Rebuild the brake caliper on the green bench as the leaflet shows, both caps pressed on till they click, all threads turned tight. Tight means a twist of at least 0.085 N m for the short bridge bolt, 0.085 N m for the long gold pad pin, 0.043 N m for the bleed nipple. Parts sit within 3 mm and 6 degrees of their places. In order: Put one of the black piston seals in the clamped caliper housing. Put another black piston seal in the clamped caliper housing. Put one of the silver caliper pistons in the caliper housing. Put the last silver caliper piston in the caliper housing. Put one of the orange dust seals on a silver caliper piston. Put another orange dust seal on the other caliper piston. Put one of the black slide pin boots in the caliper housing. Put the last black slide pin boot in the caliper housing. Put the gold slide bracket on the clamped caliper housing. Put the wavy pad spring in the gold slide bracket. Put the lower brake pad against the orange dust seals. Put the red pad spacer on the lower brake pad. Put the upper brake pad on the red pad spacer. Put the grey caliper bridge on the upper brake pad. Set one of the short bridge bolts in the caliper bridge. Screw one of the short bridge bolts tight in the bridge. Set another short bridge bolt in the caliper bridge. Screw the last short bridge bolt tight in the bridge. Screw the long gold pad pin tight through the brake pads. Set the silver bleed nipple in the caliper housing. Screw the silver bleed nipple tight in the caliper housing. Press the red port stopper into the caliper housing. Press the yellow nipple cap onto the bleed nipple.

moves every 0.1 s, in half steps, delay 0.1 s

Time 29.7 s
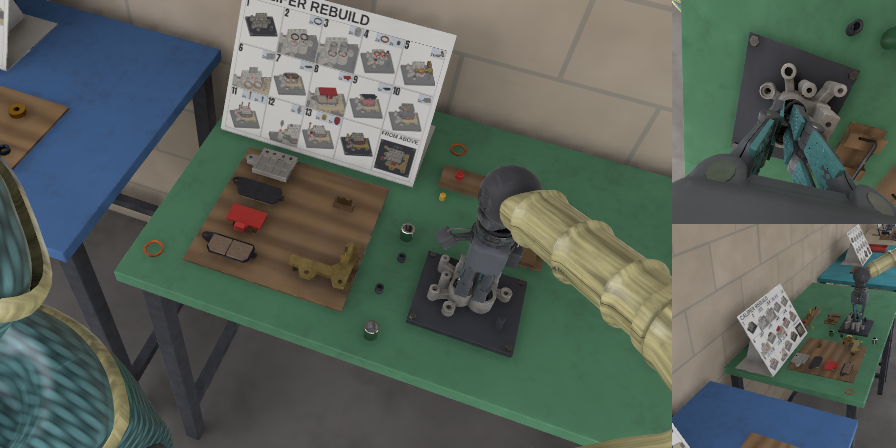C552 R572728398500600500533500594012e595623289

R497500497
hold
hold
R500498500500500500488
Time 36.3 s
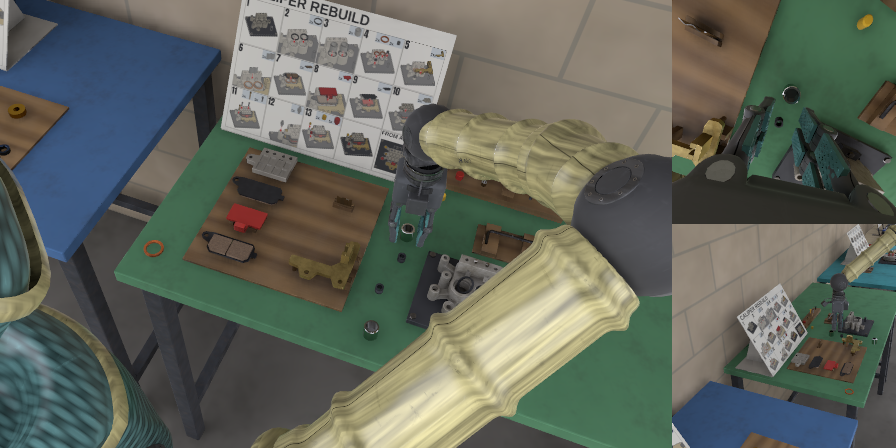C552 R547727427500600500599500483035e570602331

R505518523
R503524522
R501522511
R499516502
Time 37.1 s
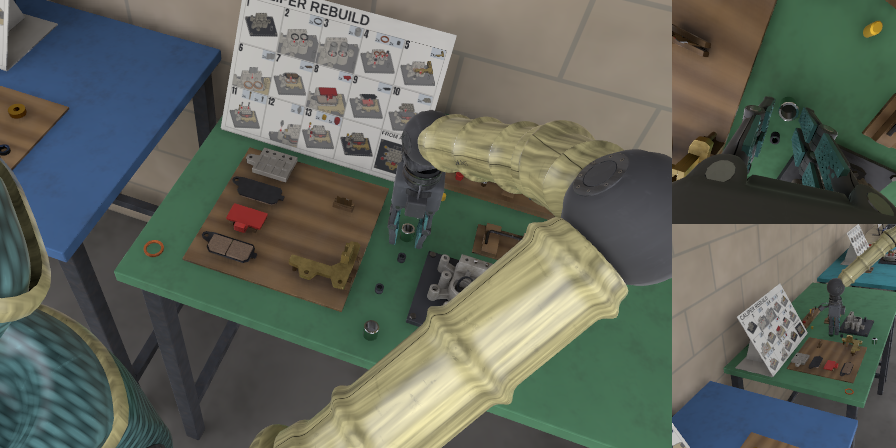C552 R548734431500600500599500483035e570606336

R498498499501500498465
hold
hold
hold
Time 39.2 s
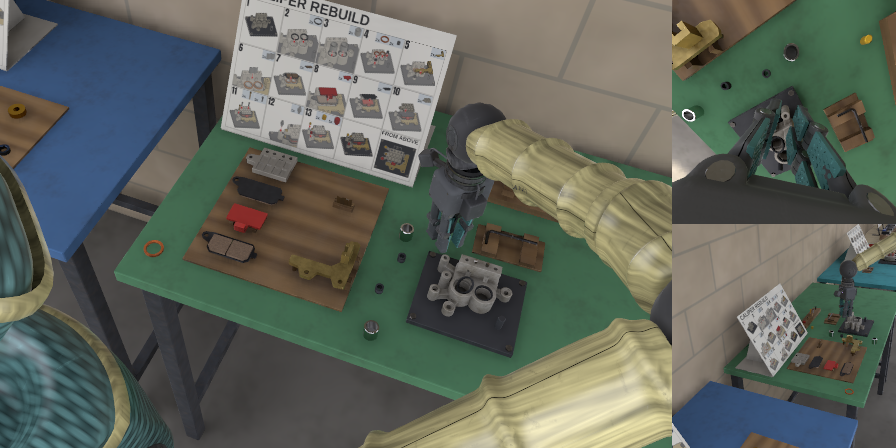C552 R563716412500600501582500557018e586611304

R560508429498406499500e545554410
R553512437498410499500e537550422
R538520456498440499500
R524528472498476499500
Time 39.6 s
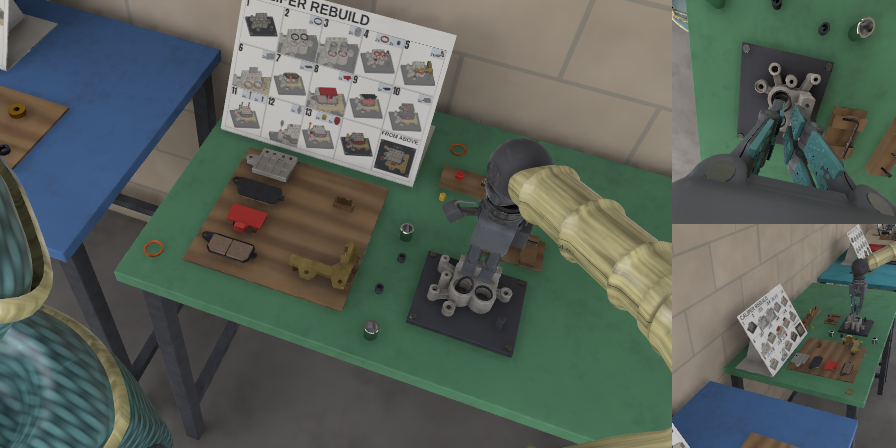C552 R575718399500600501535499594012e594621287

R511524487
hold
hold
hold
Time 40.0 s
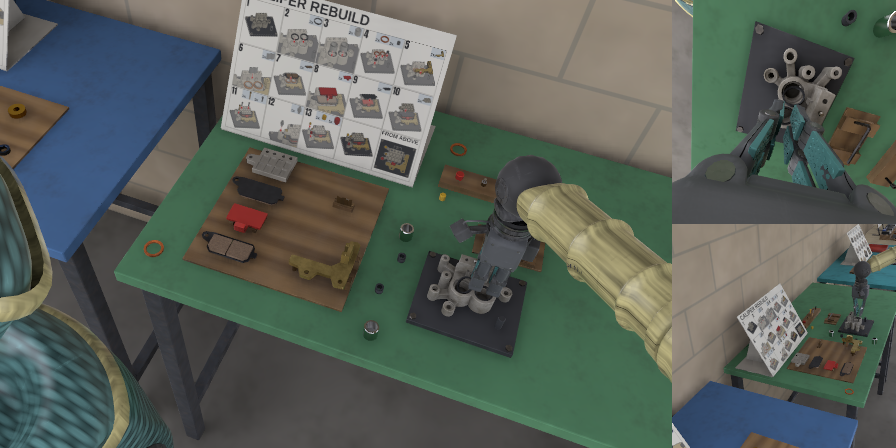C552 R576721397500600500533500594012e595623286

hold
hold
R498500499
R496504501
R495508503
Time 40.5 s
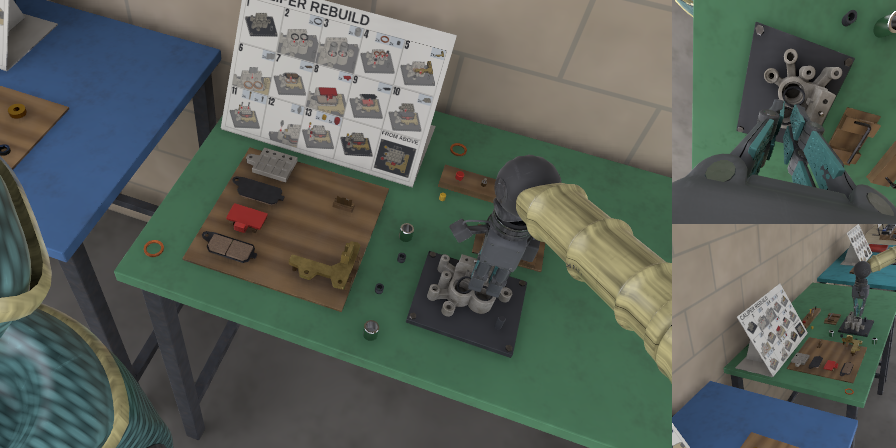C552 R576722397500600500533500594012e595623286

R495510503
R493510502
R494510500
R496510501
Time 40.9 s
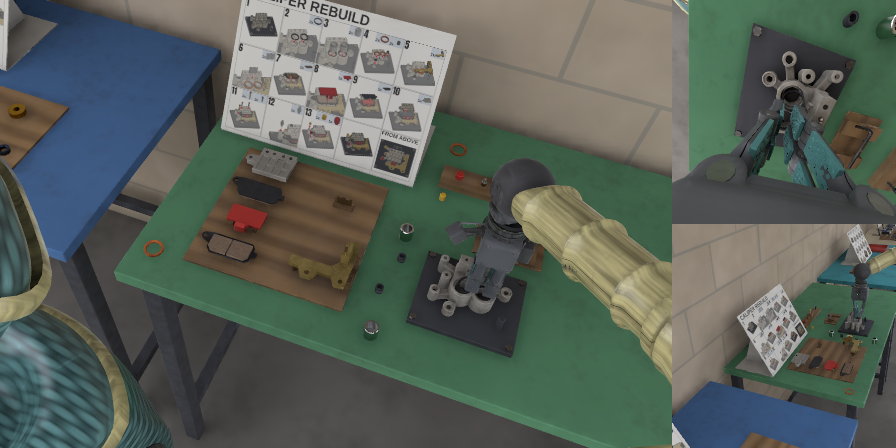C552 R575724398500600500533500594012e595623287

R498510499
R500512500
R497510501
R494506500
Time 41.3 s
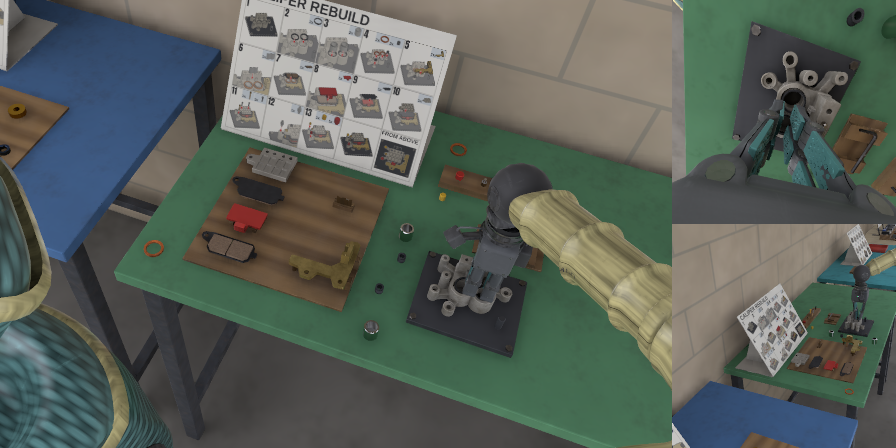C552 R575727398500600500533500594012e595624288

R494504500
R496506499
R498506499
hold
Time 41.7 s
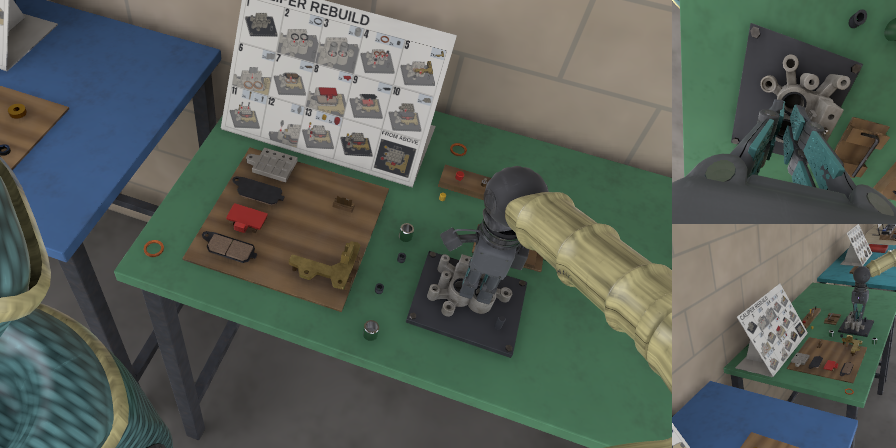C552 R574728398500600500533500594012e595624288

R500500500
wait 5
R500490500
R497474503
R487450513500502500500
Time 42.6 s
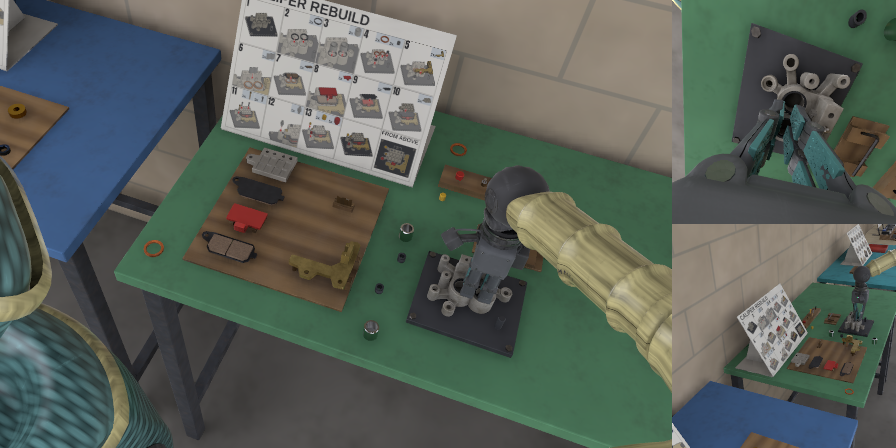C552 R574727398500600500533500594012e595624288

R477436526500508500506
R464454539500540500500
R455480546500576500514
R449496557500594500500
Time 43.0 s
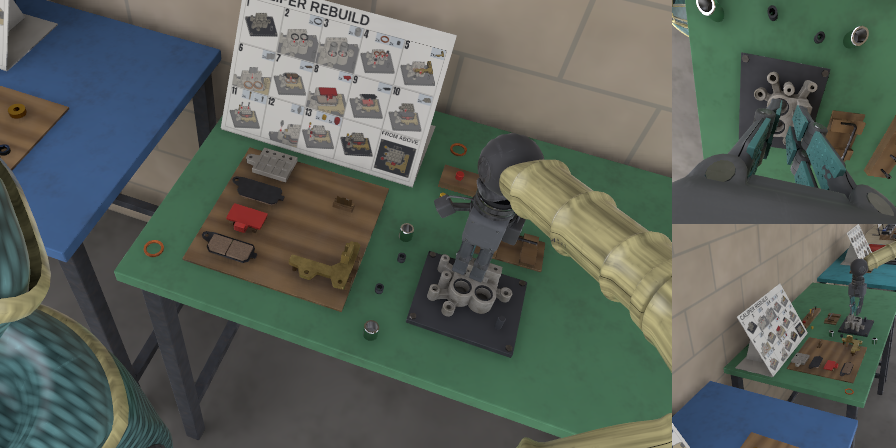C552 R568716404500600500552500585021e592618292

R442502565500598500509
R438506566500600500500
R440508564503602499500e435446592
R447516558503590499500e437454587
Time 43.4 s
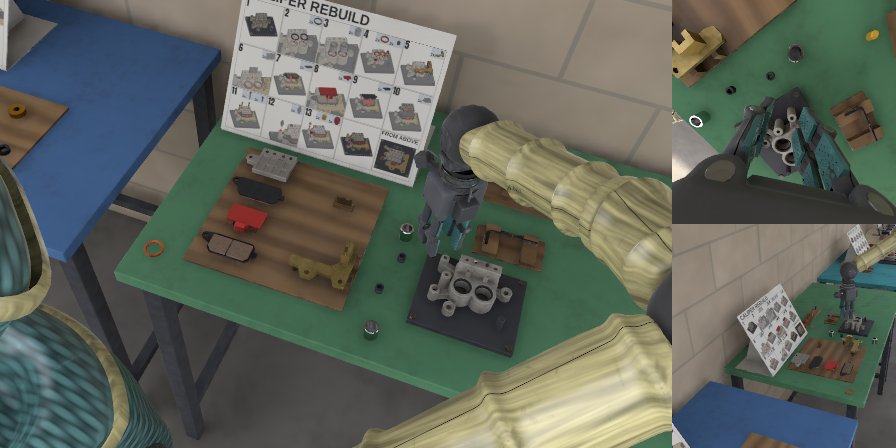C552 R555717419500600500598500518035e578604315

R451526551502568501500e448474580
R464540539502542501500
R483546520502518501500
R495536503
